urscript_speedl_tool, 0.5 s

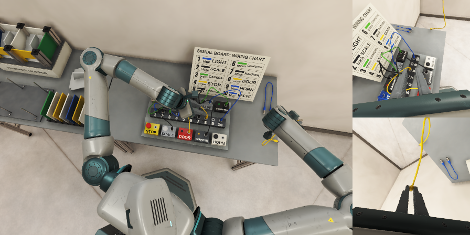R 549 847 295, 73 66 20, -43 21 88, 13. L 111 888 373, 56 82 15, 25 0 -97, 25. Base. Camera 1157, 0 94 35, 100 0 0

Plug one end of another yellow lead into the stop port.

speedl(in_tool([-0.162, 0.008, -0.168, -0.40, -0.08, -0.81]), a=5) # right
rq_move(255) # right
speedl(in_tool([0.000, 0.000, 0.000, 0.00, 0.00, 0.00]), a=5) # left
rq_move(206) # left
set_base([0.000, 0.000, 0.000])
